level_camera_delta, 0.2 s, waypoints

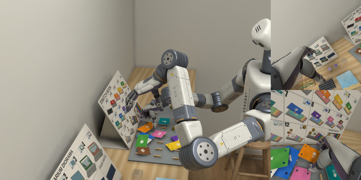R 48 971 1634, -12 98 -13, -73 0 69, 57, tips 15 -4 124, 15 91 124, 6 44 74, -9 40 66, -21 39 60. L 26 601 1132, 0 100 0, 98 0 -19, 96, tips 15 12 123, 21 -106 124, 4 -106 125, -13 -107 122, -28 -104 102. Base. Camera 1015, -1 42 91, 100 2 0

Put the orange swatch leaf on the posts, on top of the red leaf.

R500516499500498500487t500511494i500494493m500500500r500500500l500500500 L500500500
